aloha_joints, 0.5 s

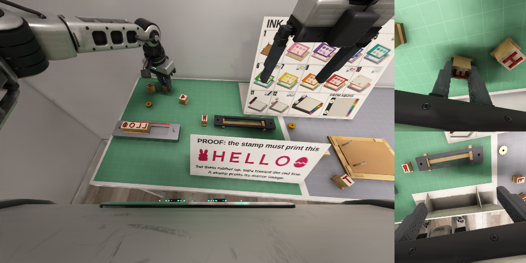R joints 90 51 -61 119 -74 115 -108, 349 -202 245, 0 0 -100, 0 -100 0, 110. L joints 91 21 -110 63 -81 67 11, 581 137 28, 10 -6 -99, 48 87 0, 25. Torso joints 422. Base. Head 0 59. Camera 108 0 419, 52 0 -86, 0 -100 0
[1.587, 0.368, -1.912, 1.091, -1.420, 1.166, 0.197, 0.23, 1.575, 0.888, -1.063, 2.085, -1.300, 2.009, -1.884, 1.00, 0.422, 0.000, 0.000, 0.000, 0.001, 1.029]

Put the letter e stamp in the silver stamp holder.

[1.631, 0.384, -1.898, 1.123, -1.408, 1.207, 0.203, 0.19, 1.574, 0.888, -1.063, 2.085, -1.300, 2.009, -1.884, 1.00, 0.422, 0.000, 0.000, 0.000, 0.001, 1.029]
